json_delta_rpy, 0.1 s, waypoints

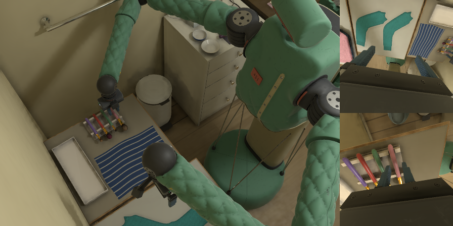R 659 -413 848, 0 1 -100, -100 -3 0, 31. L 738 155 1235, 0 0 -100, 0 -100 0, 110. Base. Camera 908 455 2224, -29 -44 -85, -84 55 0

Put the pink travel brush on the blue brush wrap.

{"right": {"position": {"x": 0.7, "y": 0.8, "z": -16.5}, "rotation": {"roll": -0.4, "pitch": 0.2, "yaw": 0.3}}, "left": {"position": {"x": -0.6, "y": 0.5, "z": 0.3}, "rotation": {"roll": -0.1, "pitch": -0.1, "yaw": 0.0}}, "base": {"forward": 0.2, "left": 0.0, "turn_left": 0.0}}
